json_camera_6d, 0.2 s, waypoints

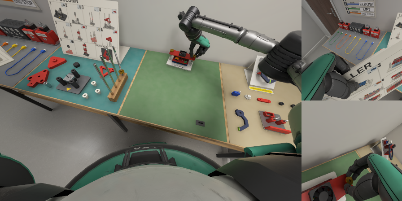R 255 -264 584, 4 48 88, 96 -25 9, 15, tips 16 31 124, 24 61 125, 6 61 125, -10 43 56, -22 42 51. L -653 -157 70, 25 38 89, 68 59 -45, 0, tips 15 -35 124, 21 -48 125, 5 -47 124, -12 -45 121, -27 -48 109. Base. Head -6 56. Camera 1314, 1 -49 -87
{"right": {"position": [0.255, -0.264, 0.584], "rotation": [-0.267, -0.843, 0.468, 0.963, -0.254, 0.092], "gripper": 0.015, "thumb": [0.016, 0.031, 0.124], "index": [0.024, 0.061, 0.125], "middle": [0.006, 0.061, 0.125], "ring": [-0.010, 0.043, 0.056], "little": [-0.022, 0.042, 0.051]}, "left": {"position": [-0.653, -0.157, 0.070], "rotation": [0.692, -0.713, 0.110, 0.676, 0.587, -0.445], "gripper": 0.000, "thumb": [0.015, -0.035, 0.124], "index": [0.021, -0.048, 0.125], "middle": [0.005, -0.047, 0.124], "ring": [-0.012, -0.045, 0.121], "little": [-0.027, -0.048, 0.109]}, "base": [0.000, 0.000, 0.000], "head": [-0.101, 0.971]}

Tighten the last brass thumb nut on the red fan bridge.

{"right": {"position": [0.256, -0.263, 0.584], "rotation": [-0.272, -0.840, 0.469, 0.961, -0.258, 0.096], "gripper": 0.017, "thumb": [0.016, 0.030, 0.124], "index": [0.024, 0.063, 0.125], "middle": [0.006, 0.063, 0.125], "ring": [-0.011, 0.042, 0.056], "little": [-0.021, 0.041, 0.052]}, "left": {"position": [-0.652, -0.157, 0.068], "rotation": [0.692, -0.713, 0.110, 0.676, 0.588, -0.444], "gripper": 0.000, "thumb": [0.016, -0.059, 0.114], "index": [0.019, -0.029, 0.115], "middle": [0.005, -0.042, 0.121], "ring": [-0.011, -0.041, 0.119], "little": [-0.027, -0.048, 0.109]}, "base": [0.000, 0.000, 0.000], "head": [-0.101, 0.970]}
